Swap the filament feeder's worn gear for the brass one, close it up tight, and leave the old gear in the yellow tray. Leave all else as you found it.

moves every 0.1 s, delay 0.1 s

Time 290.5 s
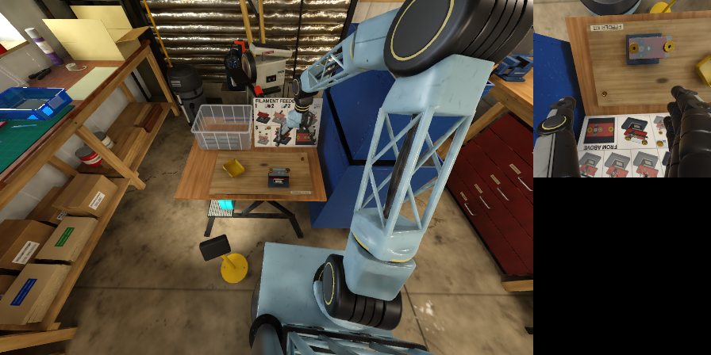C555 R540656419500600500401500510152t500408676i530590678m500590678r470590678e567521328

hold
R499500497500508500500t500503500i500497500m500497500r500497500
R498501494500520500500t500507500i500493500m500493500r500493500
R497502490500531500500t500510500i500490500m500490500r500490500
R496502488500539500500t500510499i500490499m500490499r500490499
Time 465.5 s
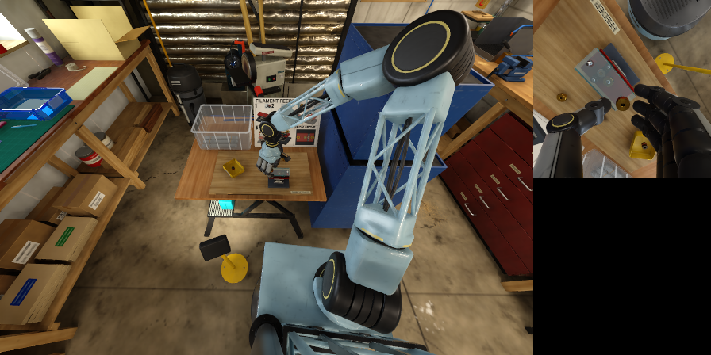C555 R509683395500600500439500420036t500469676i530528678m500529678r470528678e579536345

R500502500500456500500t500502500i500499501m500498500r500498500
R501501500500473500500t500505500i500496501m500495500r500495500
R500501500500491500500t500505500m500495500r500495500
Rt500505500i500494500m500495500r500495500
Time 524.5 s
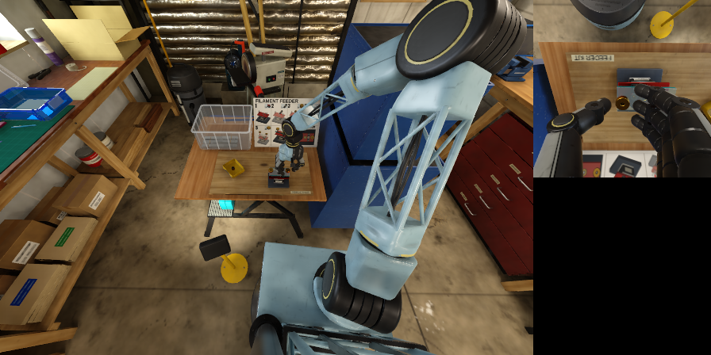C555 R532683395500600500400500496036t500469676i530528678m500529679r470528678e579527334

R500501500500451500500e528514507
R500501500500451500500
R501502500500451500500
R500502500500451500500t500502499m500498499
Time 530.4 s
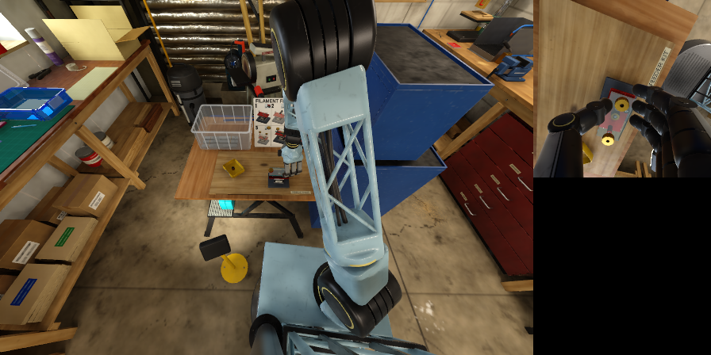C555 R532684395500600500527500404034t500470676i530526678m500528678r470526677e521524324

Ri500502500
R500499500
R500494500
R500488500t500499500i500502500m500502500r500502500
R500478500t500495500i500505500m500505500r500506500
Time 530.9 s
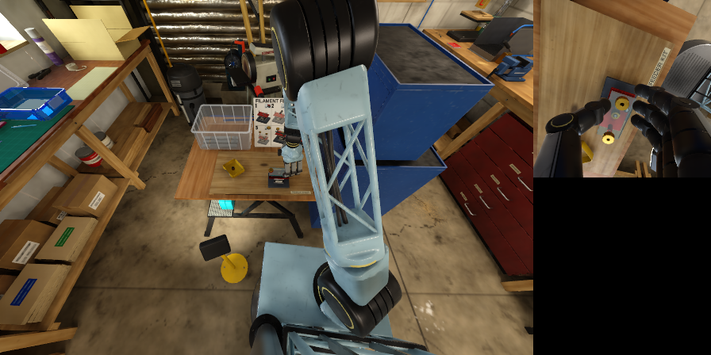C555 R532682395500600500527500404036t500469676i530528678m500529678r470528678e521523323

R499469499t500492500i500508500m500508500r500509500
R500459495t500489500i500510500m500510500r500511500
R502453489t500489500i500511500m500511500r500511500
R503453482t500490500i500510500m500510500r500509500
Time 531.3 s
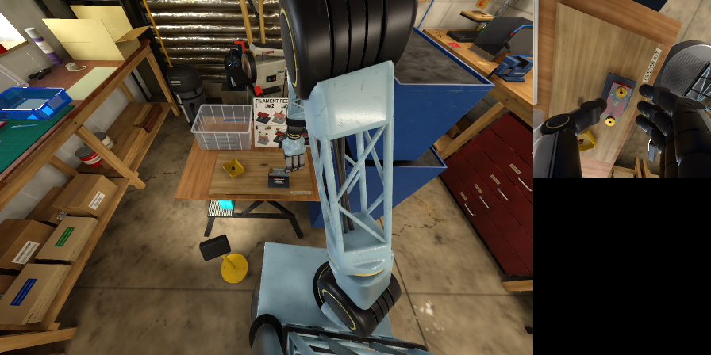C555 R532667394500600501527501404054t500460676i530538678m500538678r470538678e524517314

R504457477r500506500
R505465476
R505474478
R503483485
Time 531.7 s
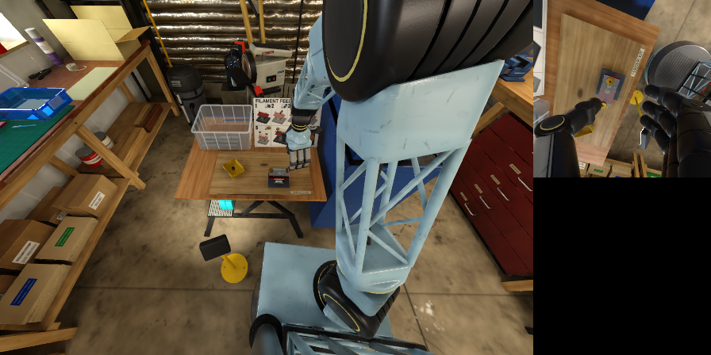C555 R533650384500600501527501404069t500453676i530545678m500545678r470545678e531508297

R502490490
R501495495
hold
hold
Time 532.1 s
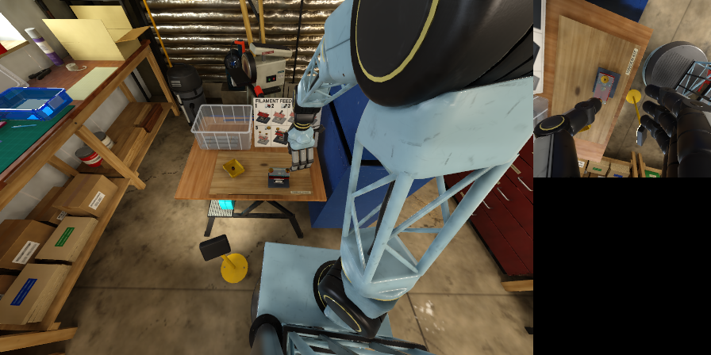C555 R534646381500600500527501404070t500453676i530546678m500546678r470545678e536505290

hold
hold
R501500500
hold
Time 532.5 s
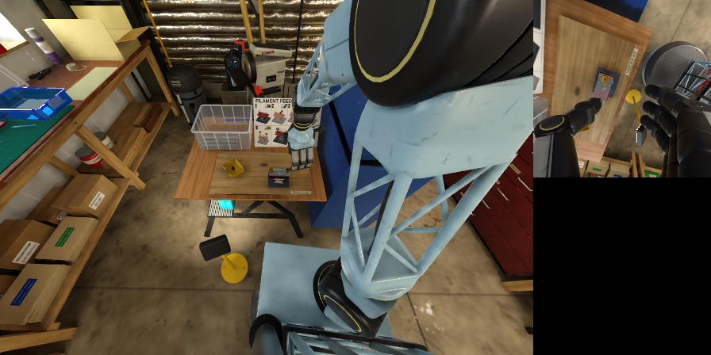C555 R534646381500600500527500404070t500453676i530546678m500546678r470545678e536505290

hold
hold
hold
hold
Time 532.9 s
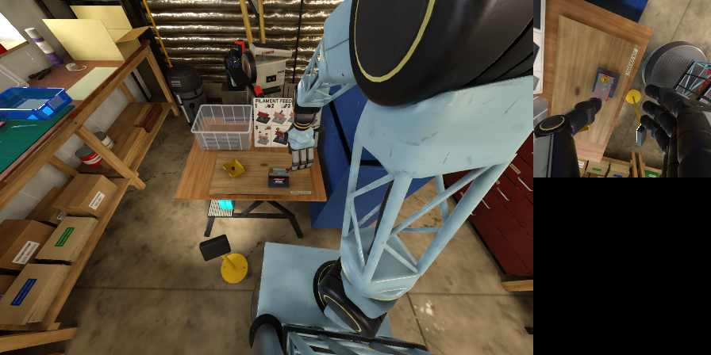C555 R534646381500600500527500404070t500453676i530546678m500546678r470545678e536505290

done
